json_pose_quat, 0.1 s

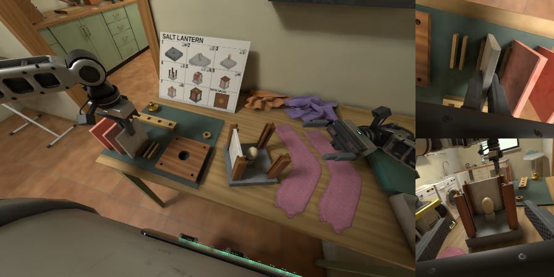R 437 -236 142, -28 96 -1, 96 28 0, 110. L 347 350 115, 0 0 -100, 10 100 0, 10. Base. Head 14 52. Camera 113 18 468, 60 15 -79, 24 -97 0
{"right": {"position": [0.437, -0.236, 0.142], "rotation": [0.565, -0.425, -0.569, -0.421], "gripper": 0.110}, "left": {"position": [0.347, 0.350, 0.115], "rotation": [0.001, -0.049, -0.999, -0.001], "gripper": 0.010}, "base": [0.000, 0.000, 0.000], "head": [0.245, 0.906]}

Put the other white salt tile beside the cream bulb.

{"left": {"position": [0.348, 0.350, 0.130], "gripper": 0.000}}
